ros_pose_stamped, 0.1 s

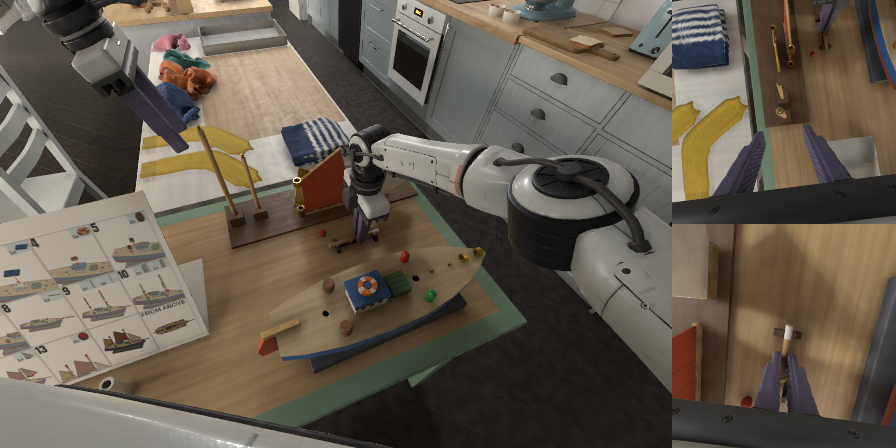R 563 21 24, 0 1 -100, -86 -50 -1, 9. L 547 377 276, 13 -23 -96, -86 -51 0, 56. Base. Head 9 51. Camera 146 13 572, 62 10 -77, 16 -99 0
right_pose: {position: {x: 0.5635, y: 0.0211, z: 0.0236}, orientation: {x: -0.867, y: 0.498, z: 0.000, w: 0.004}}
right_gripper: {position: 0.0088}
left_pose: {position: {x: 0.5472, y: 0.3771, z: 0.2765}, orientation: {x: 0.862, y: -0.488, z: 0.116, w: 0.068}}
left_gripper: {position: 0.0560}
base: {forward: 0.0000, left: 0.0000, turn_left: 0.000}
head: {pan: 0.164, tilt: 0.885}

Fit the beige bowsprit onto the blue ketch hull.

right_pose: {position: {x: 0.5626, y: 0.0210, z: 0.0277}, orientation: {x: -0.867, y: 0.498, z: 0.001, w: 0.002}}
right_gripper: {position: 0.0064}
left_pose: {position: {x: 0.5470, y: 0.3771, z: 0.2767}, orientation: {x: 0.862, y: -0.488, z: 0.116, w: 0.068}}
base: {forward: -0.0001, left: 0.0000, turn_left: 0.000}
